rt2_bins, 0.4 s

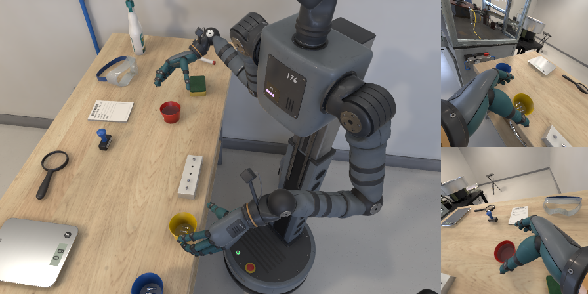R 183 -443 977, 60 50 -62, 64 -76 0, 96, tips 15 -12 123, 21 106 124, 4 106 125, -13 107 122, -28 104 102. L 418 59 975, 27 -76 -60, -94 -34 0, 96, tips 15 12 123, 21 -106 124, 4 -106 125, -13 -107 122, -28 -104 102. Camera 604 402 1718, -39 -52 -76, -80 60 0

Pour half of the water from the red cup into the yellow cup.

0 132 132 116 127 129 128 0 128 128 128 128 128 128 128 128 128 128 128 128 128 128 128 130 121 118 129 128 129 0 128 128 128 128 128 128 128 128 128 128 128 128 128 128 128
